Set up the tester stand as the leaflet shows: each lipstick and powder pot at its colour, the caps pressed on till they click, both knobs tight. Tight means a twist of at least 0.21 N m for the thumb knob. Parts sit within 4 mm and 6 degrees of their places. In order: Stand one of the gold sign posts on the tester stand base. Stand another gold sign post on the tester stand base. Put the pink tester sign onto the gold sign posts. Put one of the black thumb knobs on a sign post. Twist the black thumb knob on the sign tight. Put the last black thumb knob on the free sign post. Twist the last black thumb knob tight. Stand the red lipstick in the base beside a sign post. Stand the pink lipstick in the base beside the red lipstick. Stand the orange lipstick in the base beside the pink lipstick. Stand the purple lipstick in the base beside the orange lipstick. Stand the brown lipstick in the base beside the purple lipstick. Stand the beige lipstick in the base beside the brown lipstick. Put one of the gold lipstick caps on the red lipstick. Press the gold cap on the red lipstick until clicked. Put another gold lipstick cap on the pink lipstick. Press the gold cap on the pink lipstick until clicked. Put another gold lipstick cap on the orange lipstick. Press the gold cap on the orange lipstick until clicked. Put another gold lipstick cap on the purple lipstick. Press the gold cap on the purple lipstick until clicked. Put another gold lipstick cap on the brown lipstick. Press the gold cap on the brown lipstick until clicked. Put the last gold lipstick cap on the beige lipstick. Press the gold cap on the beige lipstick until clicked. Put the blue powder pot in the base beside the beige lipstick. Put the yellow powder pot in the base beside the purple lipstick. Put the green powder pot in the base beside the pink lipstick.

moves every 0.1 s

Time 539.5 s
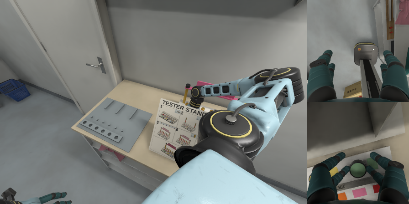C545 R553658360484597480422501563055t519464631i519535631m481527630r481473630e590556319 L414639253500600500563500577112t519566631i519434631m481434631r481566631e400588178 E450545

Rm500497499r500504498
Rm500498499r500502499
Rm500499500r500501500
Rm500501500r500499500
Rm500502501r500498501
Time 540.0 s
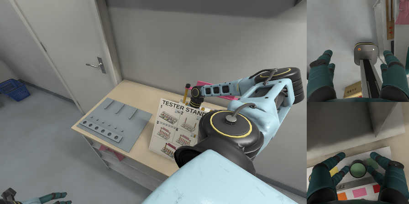C545 R553658360484597480422501563055t519464631i519536631m481529630r481471630e590556319 L414639253500600500563500577112t519566631i519434631m481434631r481566631e400588178 E450545

Rm500503501r500497501
Rm500504501r500495501
Rm500505501r500494501
Rm500505500
Rm500504500
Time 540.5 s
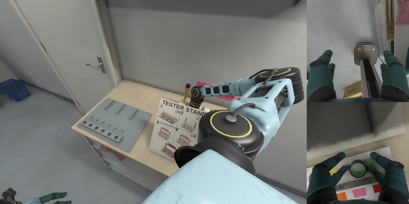C545 R553658360484597480422501563055t519464631i519536631m481535631r481465631e590556319 L414639253500600500563500577112t519566631i519434631m481434631r481566631e400588178 E450545

hold
hold
R502491500
R503482502
R501475505
R496472509
